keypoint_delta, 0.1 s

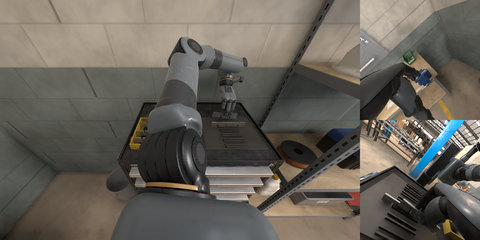R 245 366 511, -2 99 -17, -7 -17 -98, 0, tips 16 40 123, 24 55 124, 6 54 124, -13 41 59. L -442 100 -4, 0 100 0, 100 0 -9, 96, tips 17 13 122, 29 -106 123, 6 -107 125, -18 -107 121. Head -85 39. Camera 437, 0 63 78, 100 0 0

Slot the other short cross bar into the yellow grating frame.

R460484472495500503483500506t505533482i498481491m500484491r500501498 L500500500499500500499500499
